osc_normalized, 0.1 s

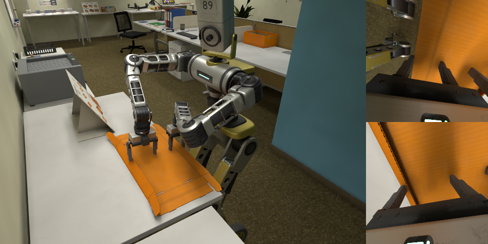R 431 -15 31, 7 0 -100, -100 0 -7, 110. L 250 -15 11, 13 0 -99, 99 0 13, 62. Base. Camera 741 861 727, -45 -74 -50, -86 52 0

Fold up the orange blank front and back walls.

[0.000, 0.000, 0.000, 0.000, 0.000, 0.000, -1.00, 0.000, 0.000, 0.000, 0.000, 0.000, 0.000, -0.09, 0.000, 0.000, 0.000]
